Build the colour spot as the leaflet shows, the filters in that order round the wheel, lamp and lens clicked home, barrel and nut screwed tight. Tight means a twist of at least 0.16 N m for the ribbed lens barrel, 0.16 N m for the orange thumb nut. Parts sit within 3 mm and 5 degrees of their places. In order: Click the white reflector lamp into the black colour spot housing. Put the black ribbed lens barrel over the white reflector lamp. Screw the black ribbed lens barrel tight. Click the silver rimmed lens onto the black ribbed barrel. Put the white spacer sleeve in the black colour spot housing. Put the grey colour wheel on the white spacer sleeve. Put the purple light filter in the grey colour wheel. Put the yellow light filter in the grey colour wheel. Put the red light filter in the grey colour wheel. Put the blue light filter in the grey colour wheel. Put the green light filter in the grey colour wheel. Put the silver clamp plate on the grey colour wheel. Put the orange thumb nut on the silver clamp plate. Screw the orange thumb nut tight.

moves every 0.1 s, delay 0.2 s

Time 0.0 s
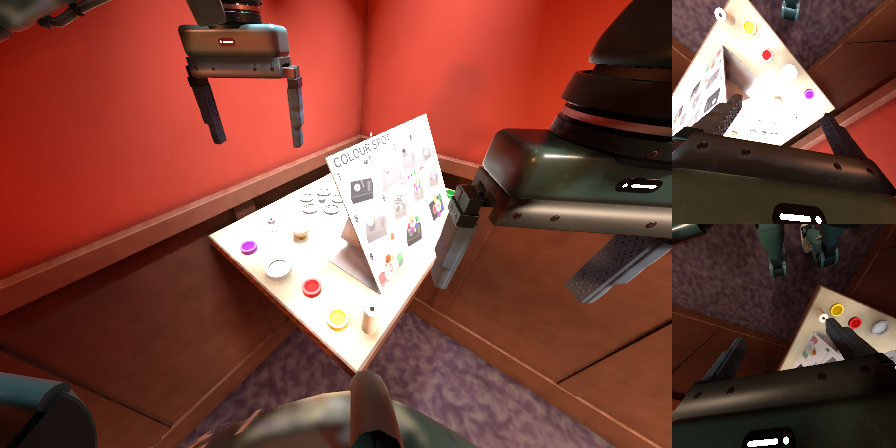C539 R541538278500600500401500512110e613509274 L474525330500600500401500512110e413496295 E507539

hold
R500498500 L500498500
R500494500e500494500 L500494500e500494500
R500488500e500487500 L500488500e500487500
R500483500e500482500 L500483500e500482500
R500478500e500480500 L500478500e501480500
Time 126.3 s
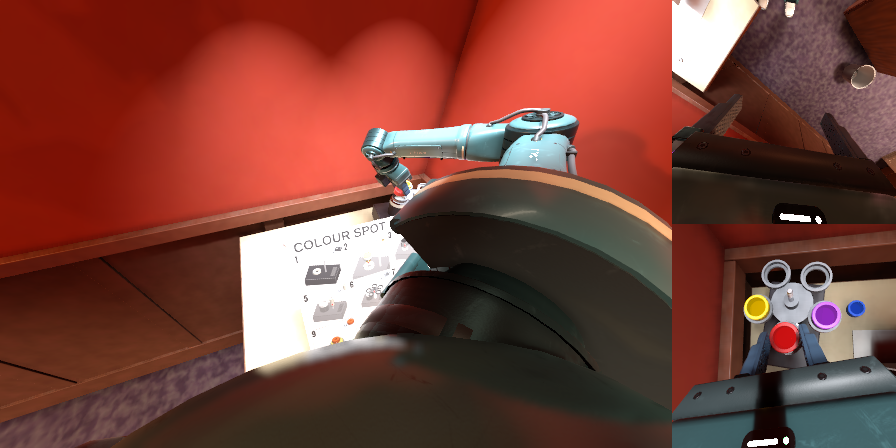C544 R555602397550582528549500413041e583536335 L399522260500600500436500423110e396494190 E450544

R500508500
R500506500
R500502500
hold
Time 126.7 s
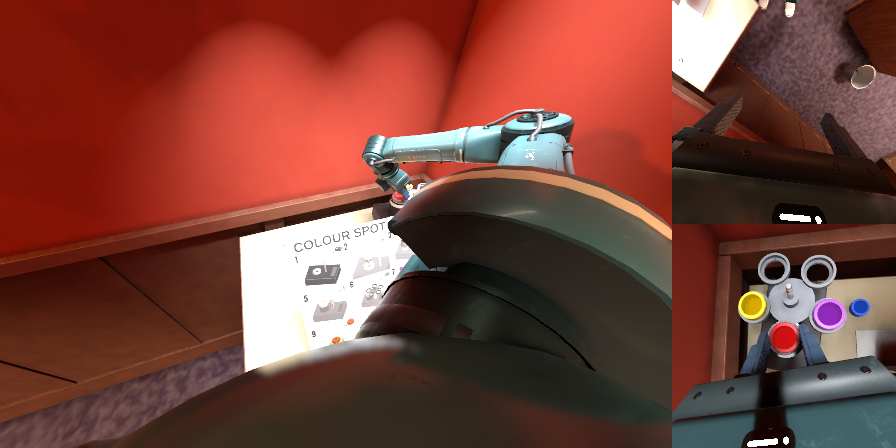C544 R555605397550582528549500413041e582536336 L399522260500600500436500423110e396494190 E450544

hold
R500500500500500500514
R500500500500500500510
hold
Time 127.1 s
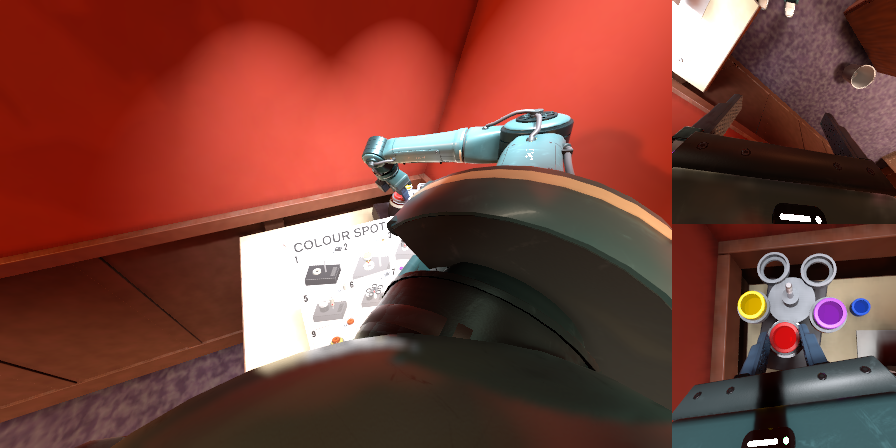C544 R555606397550582528549500413041e582536336 L399522260500600500436500423110e396494190 E450544

hold
R496493498500498501500
R488480495500495501500
R483467493499490501507
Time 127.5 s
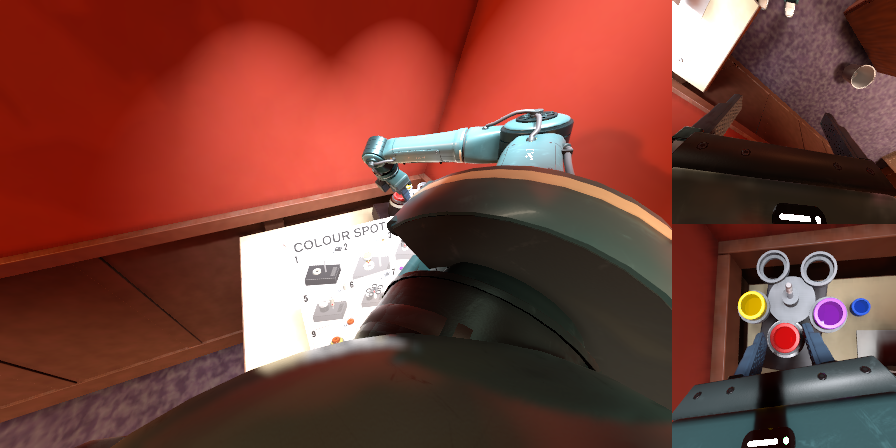C544 R555605397550582528549500413051e582536336 L399522260500600500436500423110e396494190 E450544

R482456493498484502500
R486450495497479502500e517502485 Le500500499
R491448498497475502500
R494448501496472503500
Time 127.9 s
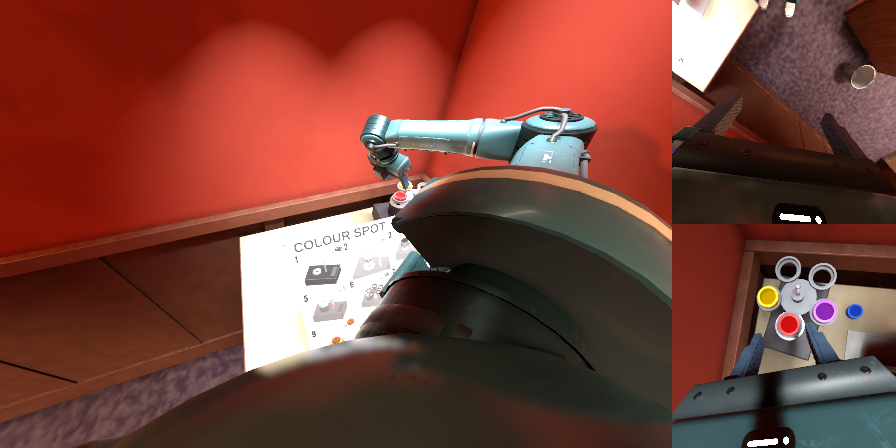C544 R548589394541584536565500424058e586535333 L399522260500600500436500423110e396494190 E450544

R496448502495470502500
R496448502495468502500
R495448501494466502500
R502458497493465501500e503505496
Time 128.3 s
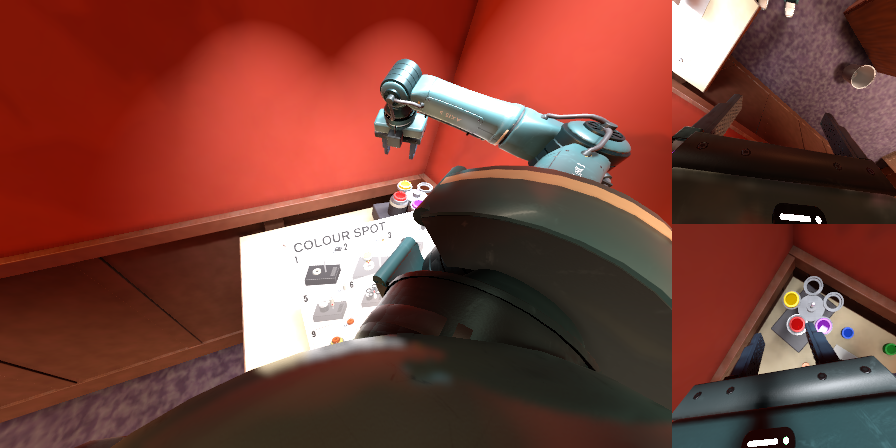C544 R545566394520587545592500460058e593537326 L399522260500600500436500423110e396494190 E450544

R513475490494463500500e509511488
R523500485494462499500
R527525482493461498500
R528539481493461497500
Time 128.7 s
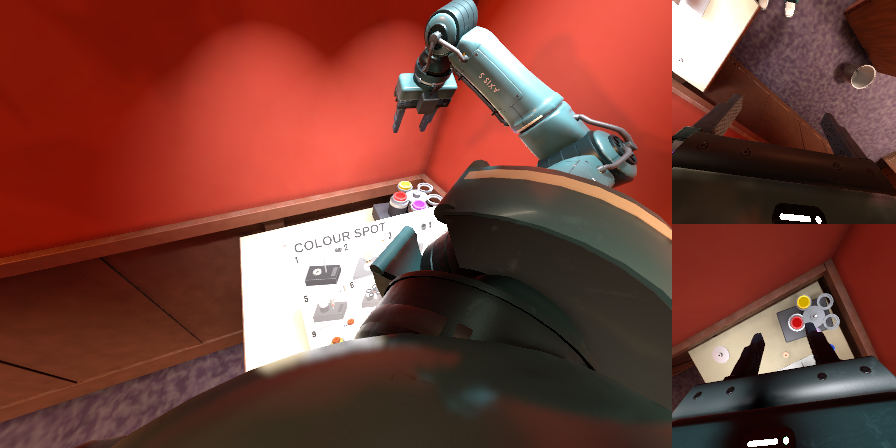C544 R549551391494591541599500514058e596539323 L399523260500600500436500423110e396494190 E450544

R528542480494461497500e516514469
R529542480494461496500e511513475
R530542480495461496500e508511479
R531541480496462495500e507506481
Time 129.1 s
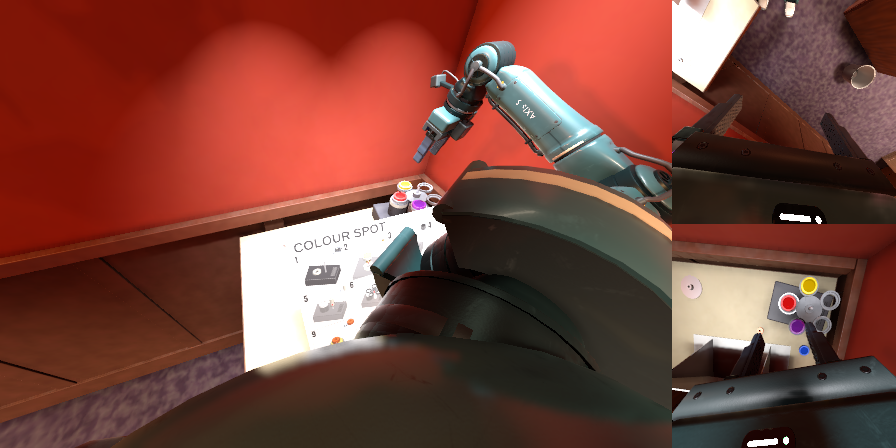C544 R561567382478594524574500567058e604545309 L399522260500600500436500423110e396494190 E450544

R531541480497463495500e506505482
R531541480497465495500e505503484
R532541481498466495500e504503486
R530542483499468495500e503504488
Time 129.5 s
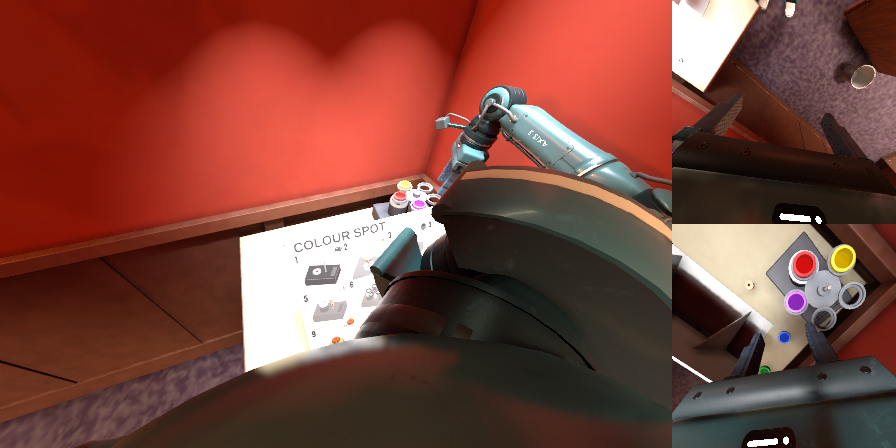C544 R574586374476597507526500596058e607549300 L399522260500600500436500423110e396494190 E450544

R527544484499470495500e502504490
R520547488500473496500e501504493
R509550493500475497500e498507502
R501548496500480497500e497507505
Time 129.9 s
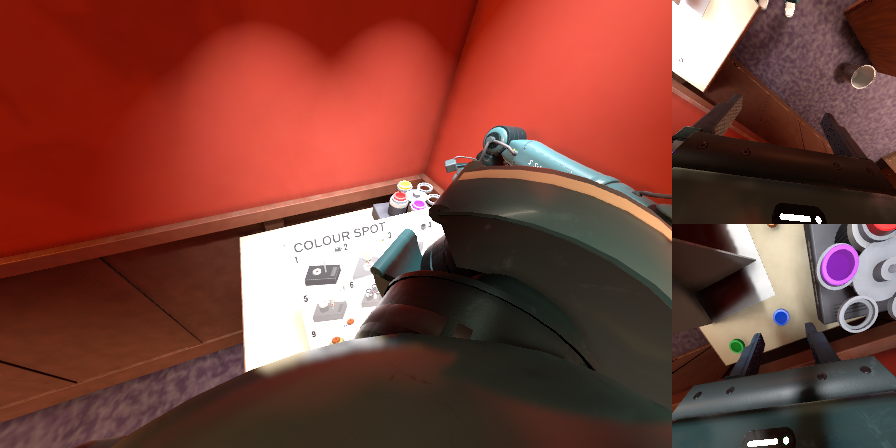C544 R587606367482598496480500598058e609550295 L399522260500600500436500423110e396494190 E450544

R498540498501486498500e497506505
R498527498501492499500e497507504
R499511499
R500502500
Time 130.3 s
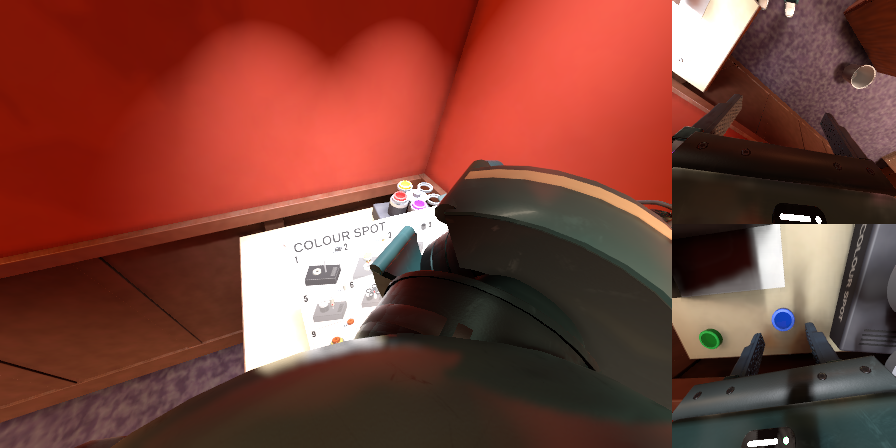C544 R587625365487599493455500589058e608553296 L399522260500600500436500423110e396494190 E450544

hold
hold
R500510499
R500520498
R500522498
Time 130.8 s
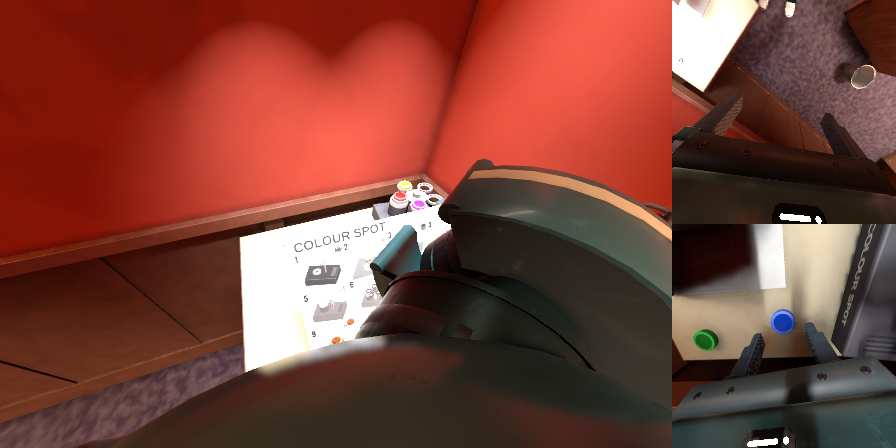C544 R587627365488599494454500589058e607554296 L399522260500600500436500423110e396494190 E450544

R500519498
R499516499e497508501
R498514500
R500509499
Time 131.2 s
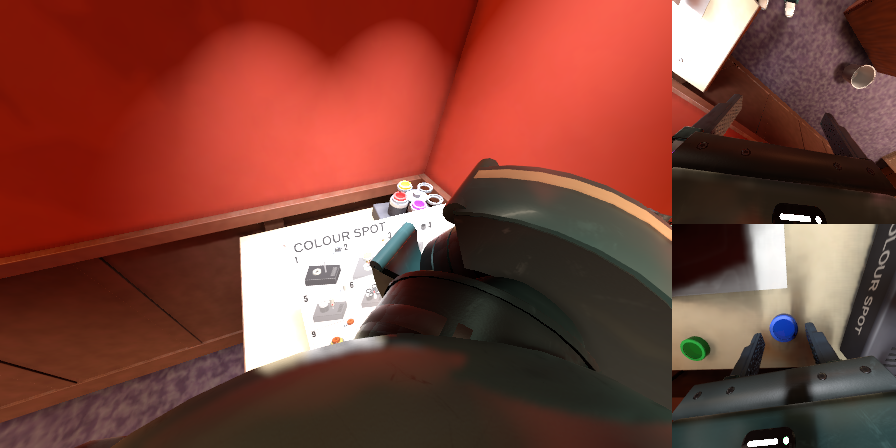C544 R587636364488599493454500589058e606556297 L399522260500600500436500423110e396494190 E450544

hold
R500500500
hold
R500500500500500500460
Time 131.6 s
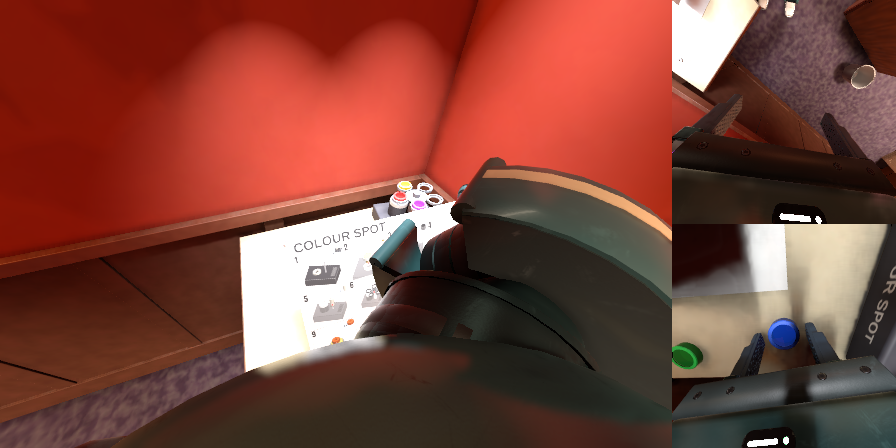C544 R587640364488599494454500589058e605558298 L399522260500600500436500423110e396494190 E450544

R500500500500500500460
R500500500500500500460
R500500500500500500460
R500500500500500500460
hold
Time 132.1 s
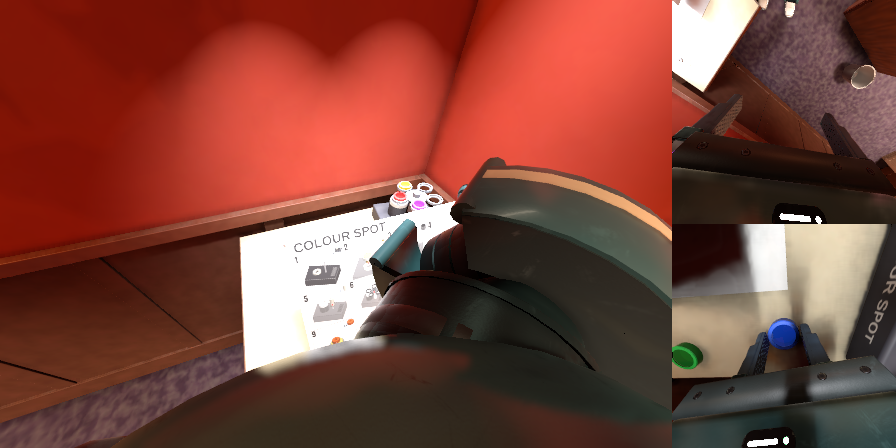C544 R587640364488599494454500589042e605558298 L399522260500600500436500423110e396494190 E450544

R500497500
R501486501
R503473502
R504462502e505489495
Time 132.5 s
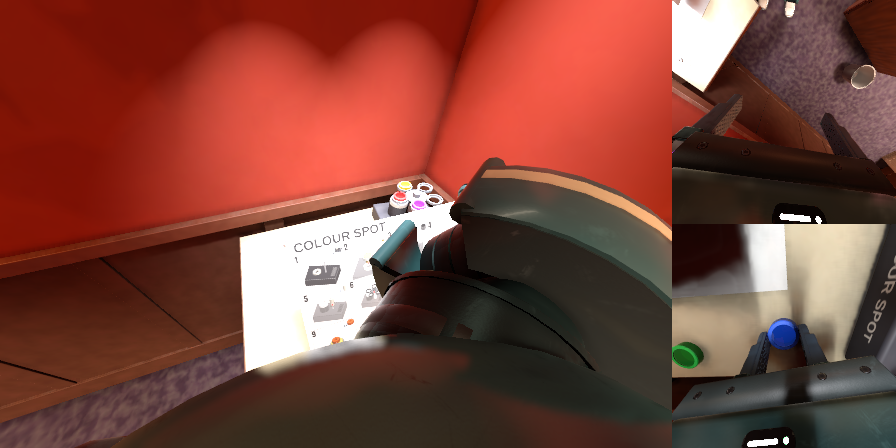C544 R587639364488599494454500589041e605558298 L399522260500600500436500423110e396494190 E450544

R503455502e505489494
R502452501500499500500e505488495
R500452502e503489500
R498454509499499500500e500489507
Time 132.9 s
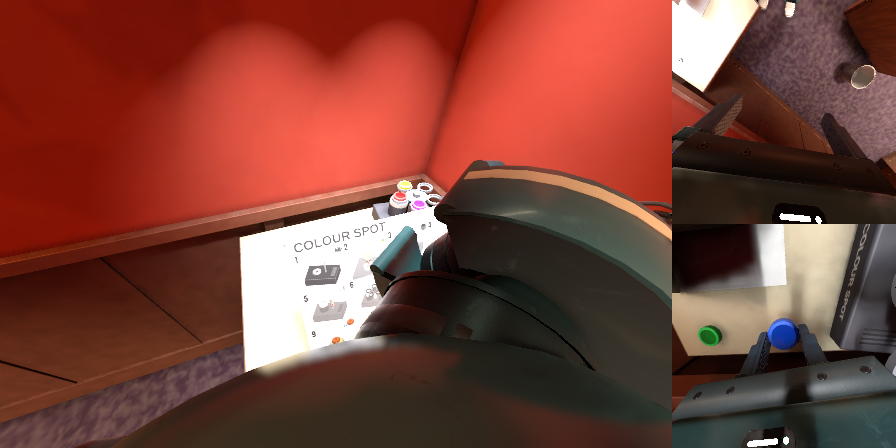C544 R588621365488599494454500589041e608553295 L399522260500600500436500423110e396494190 E450544

R495458517e497488517
R493468529e492489529
R490478539500499500500e486490539
R489487545e481490543
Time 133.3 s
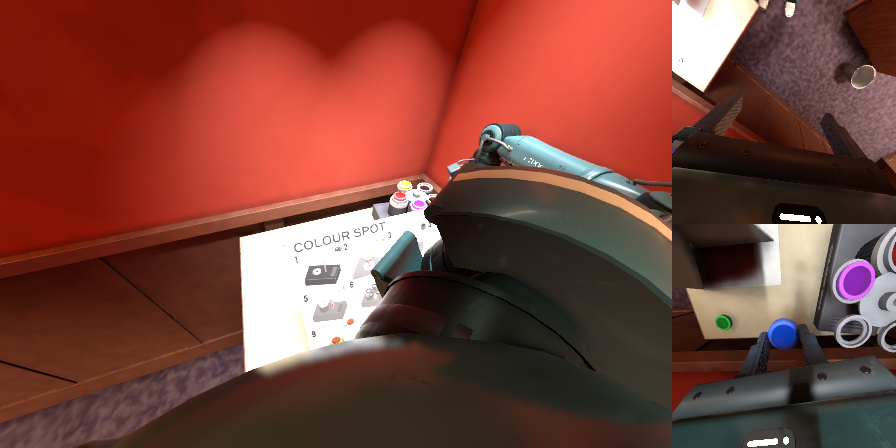C544 R587601370488599493452500588041e608548298 L399522260500600500436500423110e396494190 E450544

R489495544500499499500e478489542
R491505534
R494512521
R497509509
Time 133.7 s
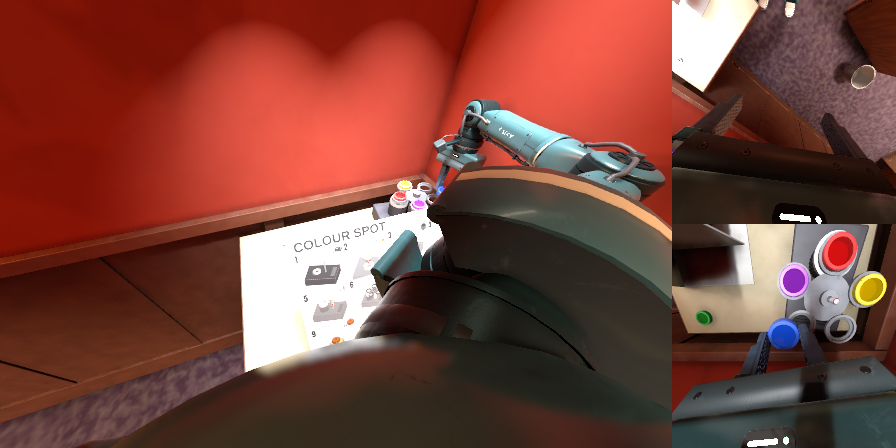C544 R582596388488599492451501587041e600543316 L399522260500600500436500423110e396494190 E450544

hold
hold
R500500500
R500501501
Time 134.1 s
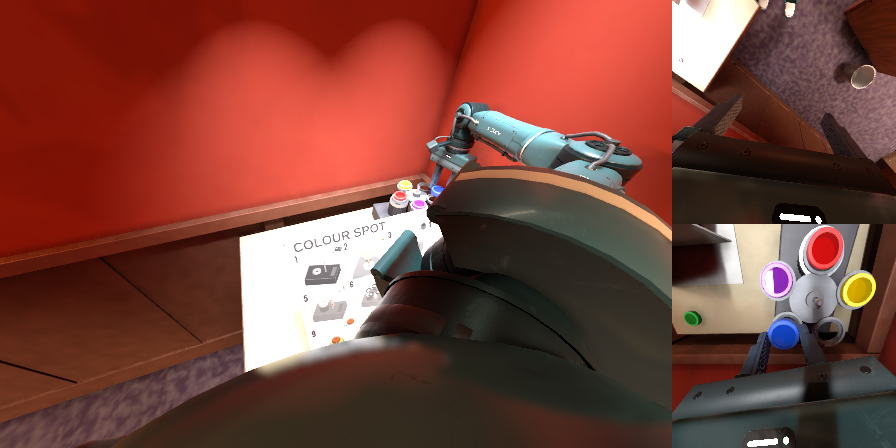C544 R581599392489599493451501587041e596541321 L399522260500600500436500423110e396494190 E450544

R499507502500500501500
R499512503
R500512502
R499509501
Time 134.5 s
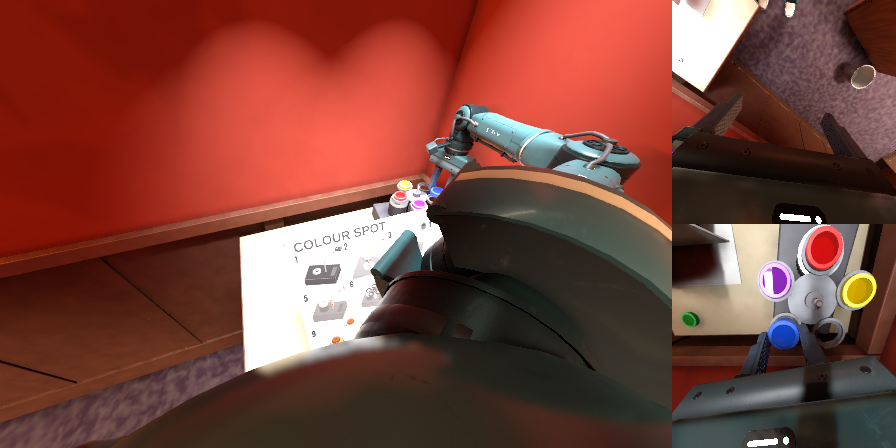C544 R581601393488599493451500587041e596541322 L399522260500600500436500423110e396494190 E450544

R500508500
R500508500
R500505500
hold
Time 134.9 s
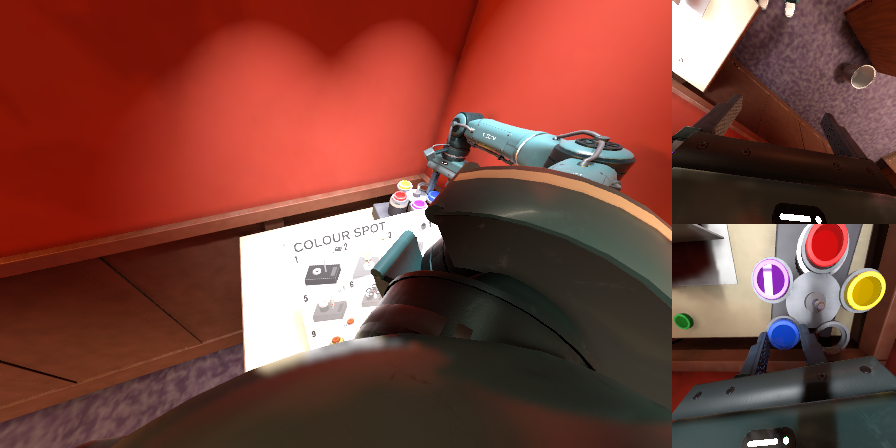C544 R581606393488599493451500587041e595541323 L399522260500600500436500423110e396494190 E450544

hold
R500499500
R500497500
R501496500
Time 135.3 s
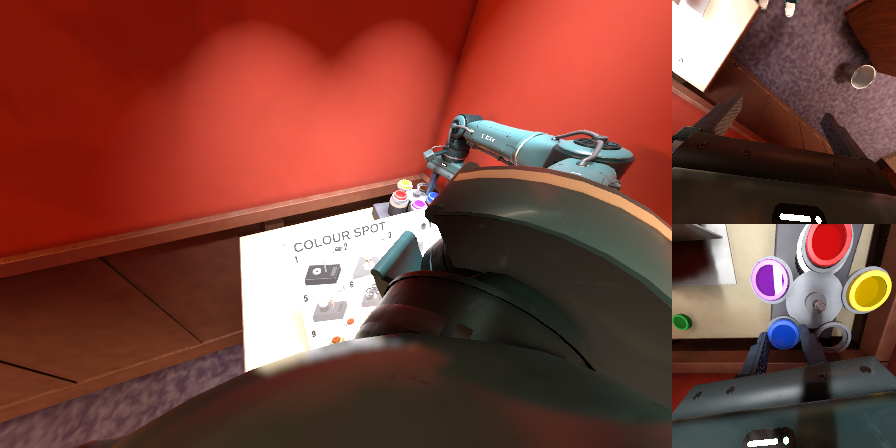C544 R581606393488599493451500587041e595541323 L399522260500600500436500423110e396494190 E450544

hold
R501502499
R501505499
R501504500
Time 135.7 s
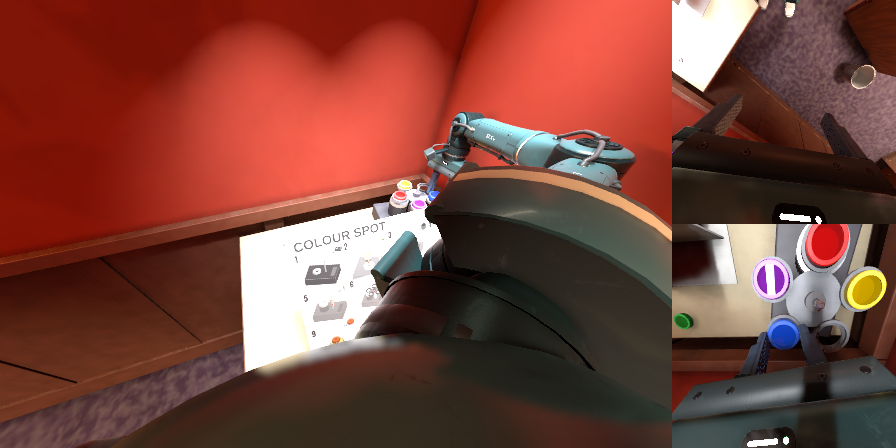C544 R581605393488599493451500587041e595541323 L399522260500600500436500423110e396494190 E450544

hold
hold
hold
R499500500500500500515
R499500500500500500511
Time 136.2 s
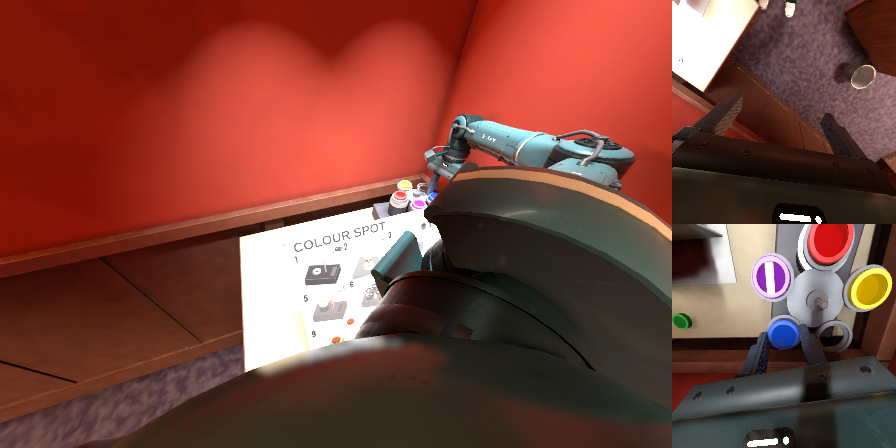C544 R581606393488599493451500587041e595541323 L399522260500600500436500423110e396494190 E450544

R500500500
hold
R500492501
R499477504
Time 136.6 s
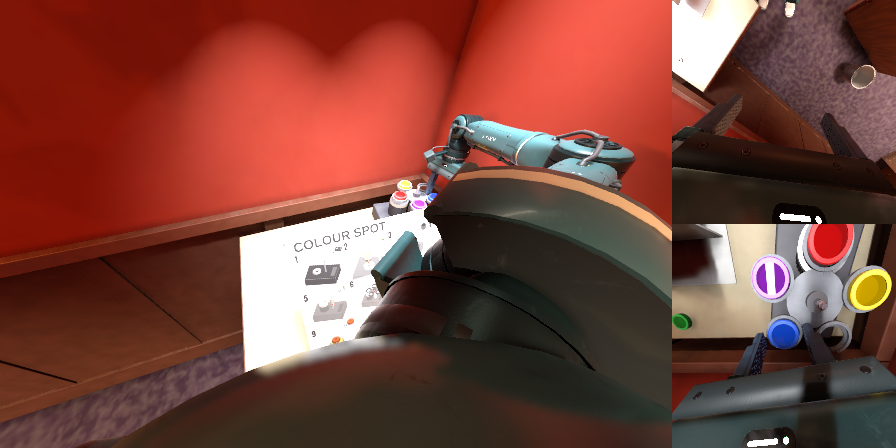C544 R581606393488599493451500587052e595541323 L399522260500600500436500423110e396494190 E450544

R491466509500500500540
R477464515500500500540
R475465511500500500540
R488464498500500499540e498504501
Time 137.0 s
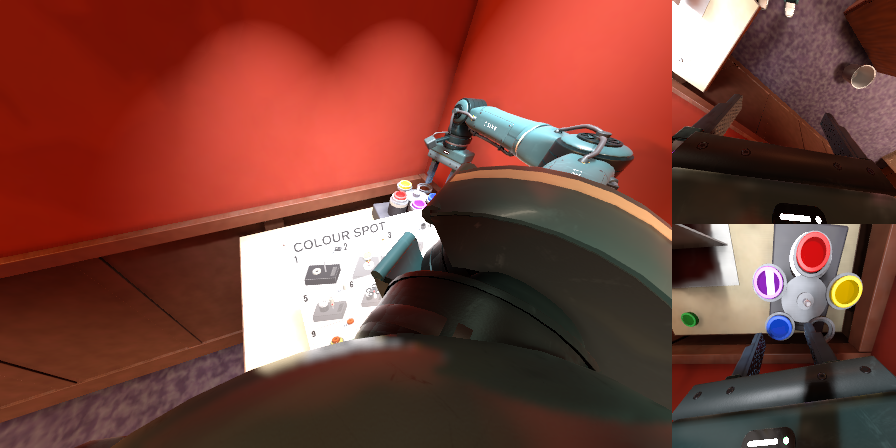C544 R580598395488599493451500587055e594540324 L399522260500600500436500423110e396494190 E450544

R505472479500499499535e513510483
R516488461501498500500e526510467
R522501451501496499500e532505454
R523506450501495498500e530494451
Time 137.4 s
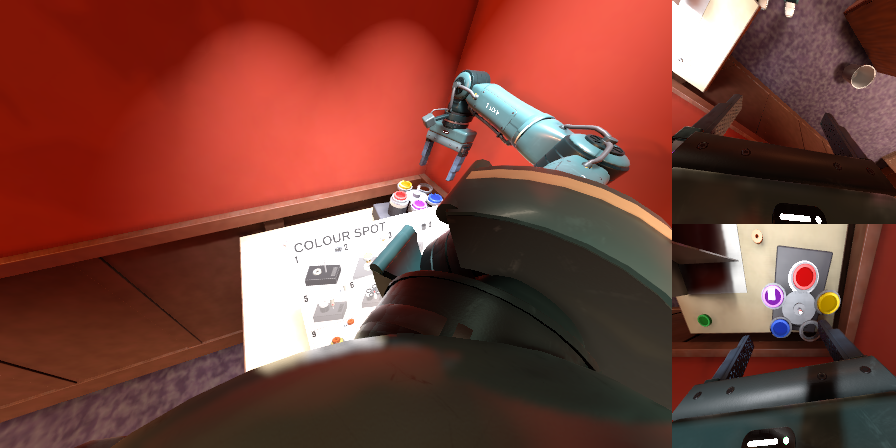C544 R576583392488599494450500587095e594541324 L399522260500600500436500423110e396494190 E450544

R522507450501494497500e525492450
R522508450501493497500
R523512451501492497500
R522516452501492497500
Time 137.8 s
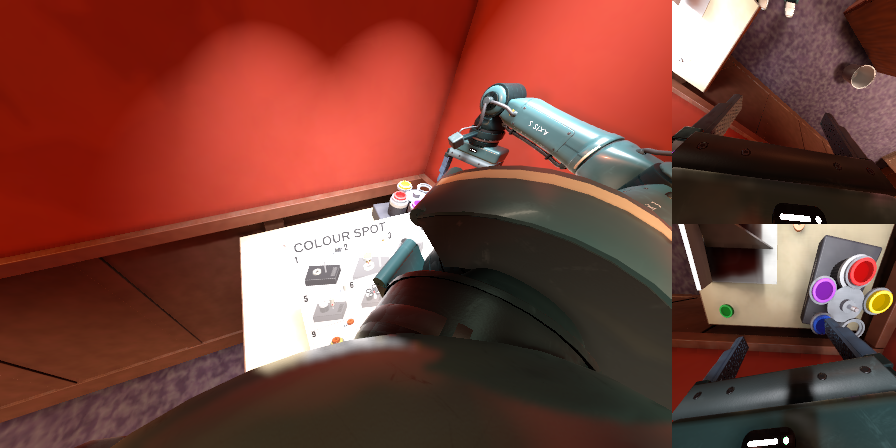C544 R585586370493600496443499582108e607541303 L399522260500600500436500423110e396494190 E450544

R520520454501492498500e507507448
R519526457501493498500e503506451
R515527467501494498500e502472464 Le500500501
R509522479501496499500e500442484
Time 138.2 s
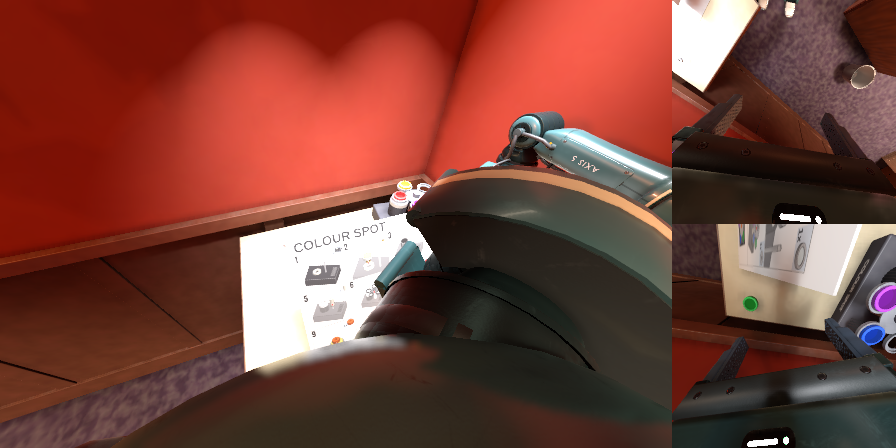C544 R595593349497600498434500575108e613541280 L399522260500600500436500423110e396494190 E450544

R506518486500497500500e497445498
R504516489500498500500e496465502
R505516490501498500500e496478503
R505521490e497484505
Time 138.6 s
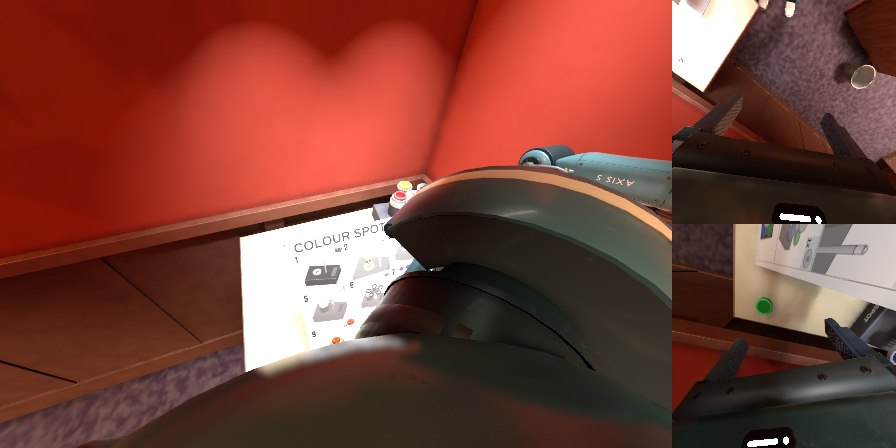C544 R599604340499600499430500571108e612524271 L399522260500600500436500423110e396494190 E450544

R505535489500499500500e497487516
R504545489e497490527
R503543493e497495531
R501532497e497498529
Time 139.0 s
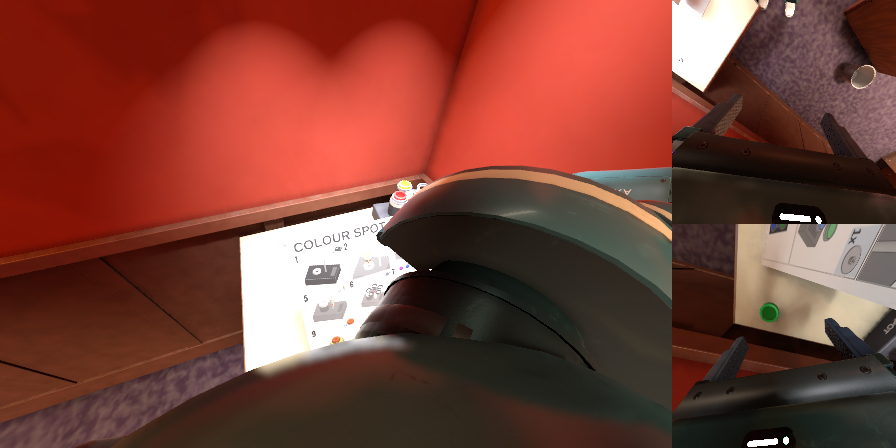C544 R601616336500600500429500570108e611516275 L399522260500600500436500423110e396494190 E450544

R500516499e498499517
hold
hold
hold
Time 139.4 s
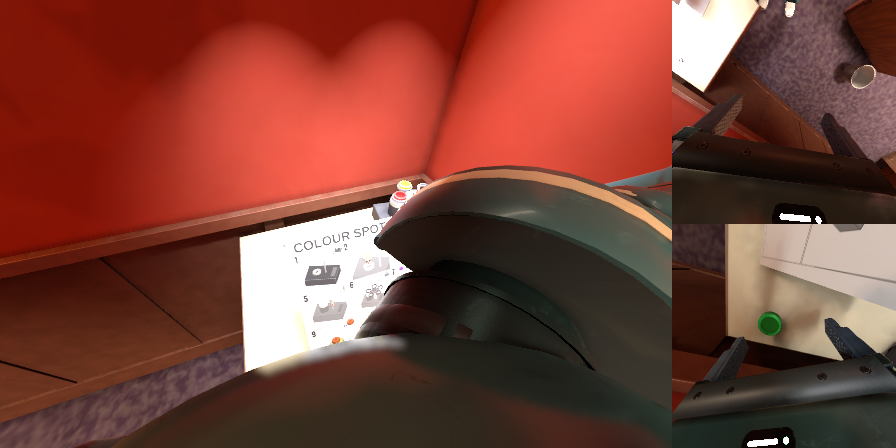C544 R601628334500600500429500570108e610515286 L399522260500600500436500424110e396494190 E450544

R501510501
R502521501
R501523501
R501520500
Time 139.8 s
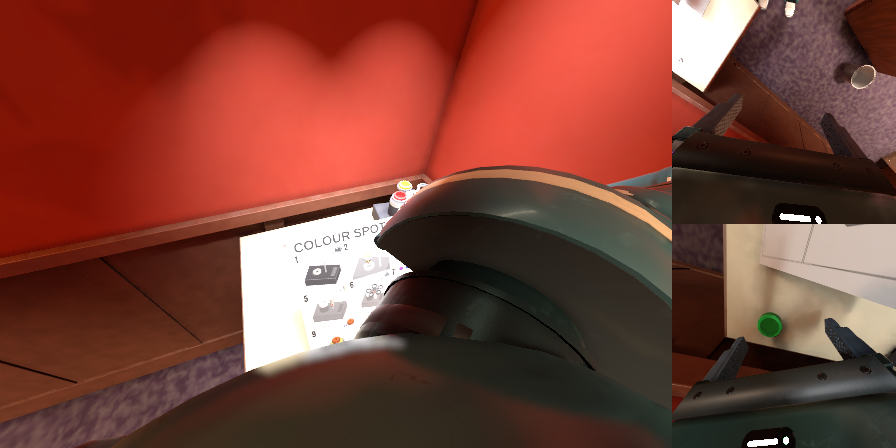C544 R602631334500600500429500570108e610516287 L399522260500600500436500423110e396494190 E450544

R500517500
R500514500e501512504
R500508500e501506500
hold
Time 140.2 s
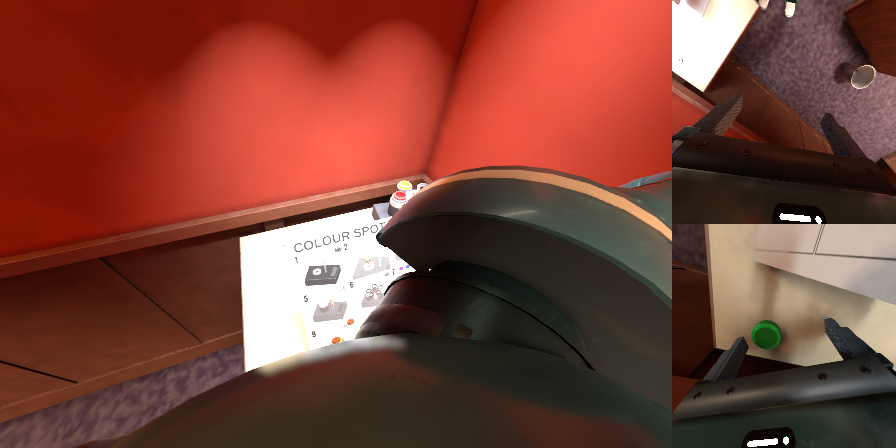C544 R602639335500600500429500570108e610521292 L399522260500600500436500423110e396494190 E450544

R500500500
hold
R500500500500500500460
R500500500500500500460
R500500500500500500460
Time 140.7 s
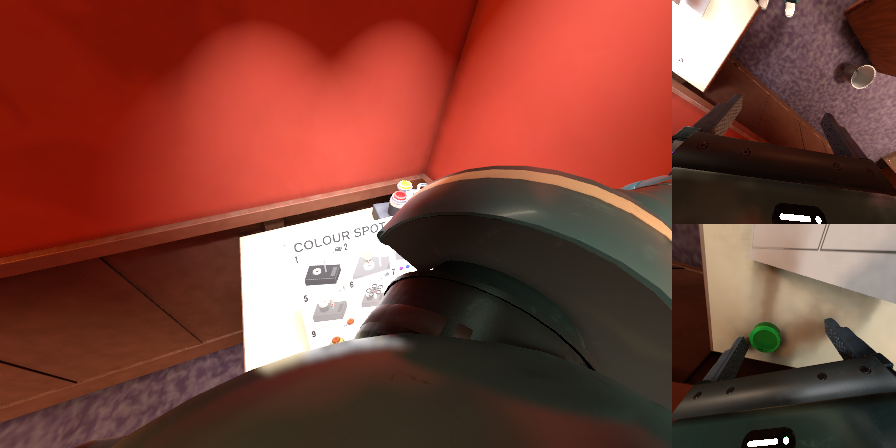C544 R602641335500600500429500570108e610523292 L399522260500600500436500423110e396494190 E450544

R500500500500500500460
R500500500500500500460
R500500500500500500460
R500500500500500500460
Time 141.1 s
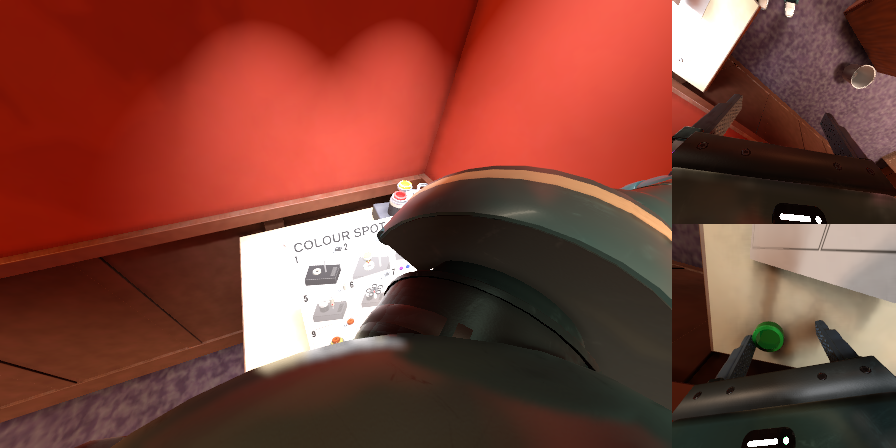C544 R602641334500600500429500570079e610523292 L399522260500600500436500423110e396494190 E450544

R500500500500500500460
R500500500500500500460
R500500500500500500460
R500500500500500500490
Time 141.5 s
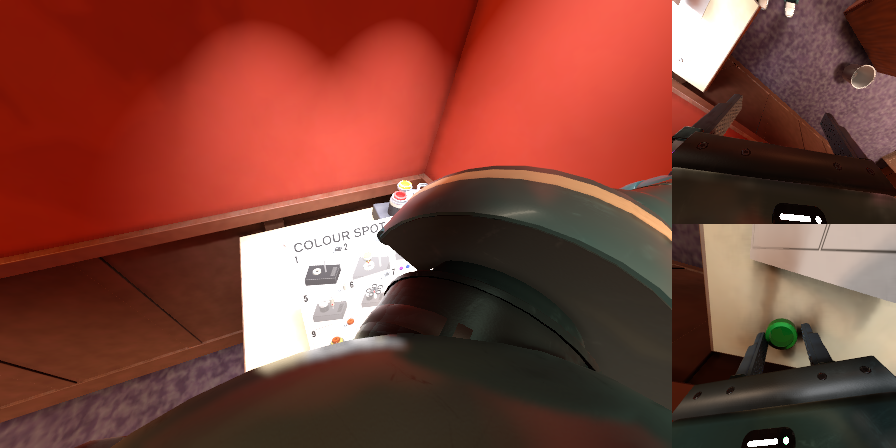C544 R602640334500600500429500570043e610523292 L399522260500600500436500423110e396494190 E450544

R500500500500500500490
R500497500500500500490
R500485501
R499470502500501500500
R499458504500502500500
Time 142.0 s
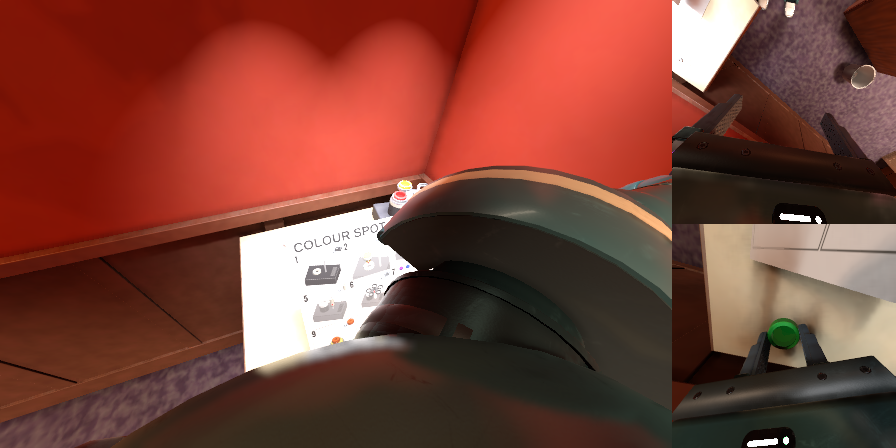C544 R602640334500600500429500570041e610523292 L399522260500600500436500423110e396494190 E450544

R497451508500503500500e498477478
R495451514500504500500
R493454521500504500500
R491460530500504500500
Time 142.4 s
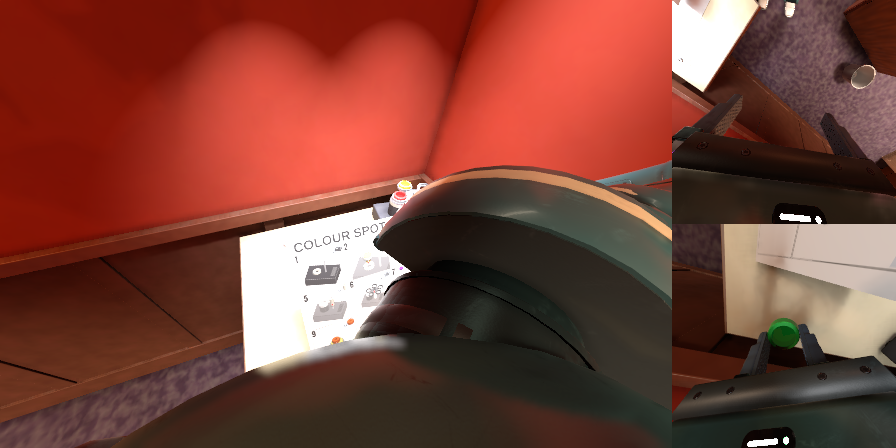C544 R601623337500600500431500572041e609513285 L399522260500600500436500423110e396494190 E450544

R489465537500505500500
R486473543500505500500
R485481546500505500500
R485488549500505500500e494513536
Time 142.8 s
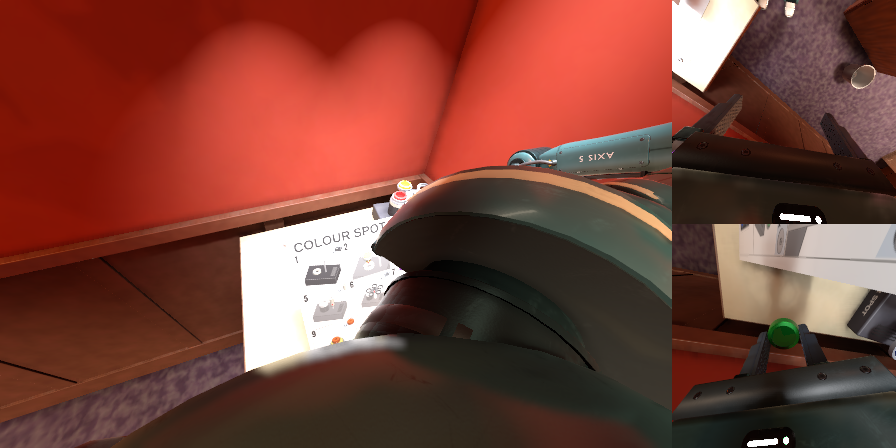C544 R598604349500600500435500576041e607507287 L399522260500600500436500423110e396494190 E450544

R485492550500505500500
R484495550501505500500
R484496550501505500500
R484497551501505499500
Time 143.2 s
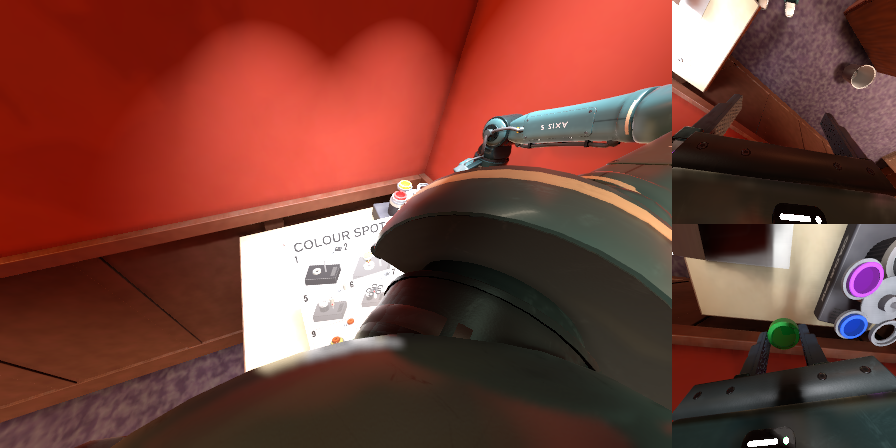C544 R592598367500600499441500580041e604512303 L399522260500600500436500423110e396494190 E450544

R484498551501504499500
R485499551501504499500
R486501549501503500500
R489508538501502500500
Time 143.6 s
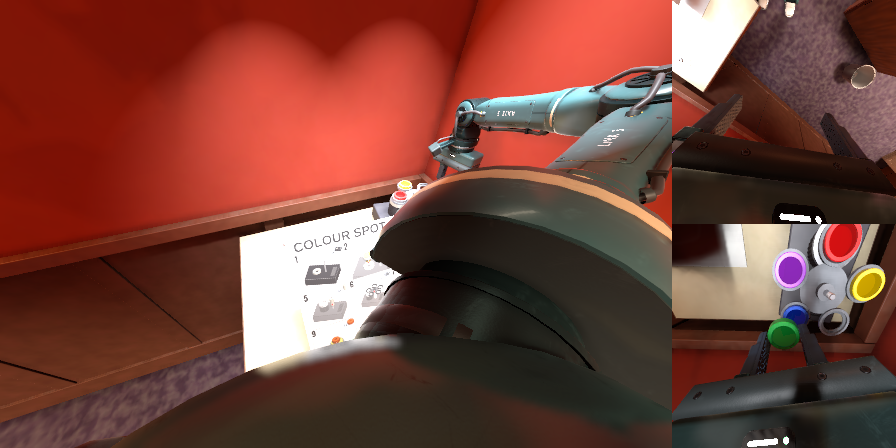C544 R584596392500600500447500585041e596521321 L399522260500600500436500423110e396494190 E450544

R493512525501502499500
R497508513
hold
hold
